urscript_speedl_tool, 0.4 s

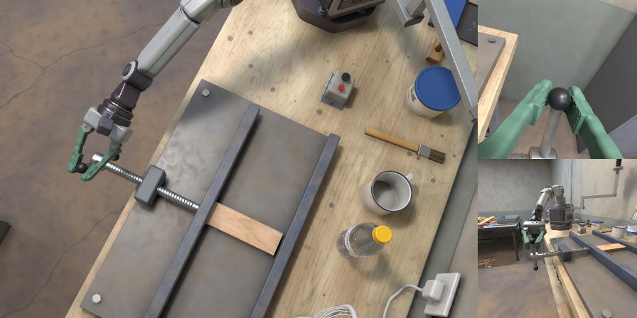R -254 938 224, -51 33 -79, -85 -4 53, 14. Camera 1949, 6 96 26, 100 -6 0

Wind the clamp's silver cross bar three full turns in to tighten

speedl(in_tool([-0.002, 0.001, 0.004, 0.00, -0.01, -0.01]), a=5)
rq_move(184)
